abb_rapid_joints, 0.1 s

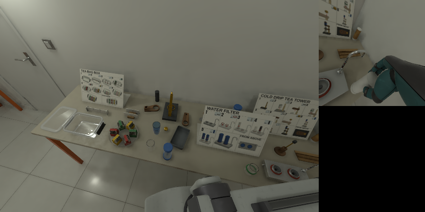R joints 84 85 157 9 -48 -15, 155 -736 175, 0 -1 -100, 29 -96 1, 31, tips 16 22 122, 24 69 123, 5 67 123, -8 28 64, -17 31 56. Torso joints 715. Base. Head -2 48. Camera 31 166 914, 67 -2 -74, -4 -100 0
MoveAbsJ [84.5,84.6,157.1,8.6,-47.9,-15.0], vmax, fine, tool0;
g_MoveTo 30.8;
Set_thumb [15.9,21.7,122.0];
Set_index [23.5,68.5,123.1];
Set_middle [5.4,66.6,122.8];
Set_ring [-8.2,28.2,64.5];
Set_little [-17.0,31.1,56.3];
Set_torso [715.2];
Set_base [0.0,0.0,0.0];
Set_head [-2.0,47.9];

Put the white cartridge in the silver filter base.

MoveAbsJ [82.5,85.1,115.0,8.9,-49.0,-15.1], vmax, fine, tool0;
g_MoveTo 15.9;
Set_thumb [17.9,44.7,115.0];
Set_index [21.9,56.3,120.3];
Set_middle [5.4,57.8,119.9];
Set_ring [-8.2,29.2,62.5];
Set_little [-16.5,31.1,57.1];
Set_base [-0.1,0.1,0.0];
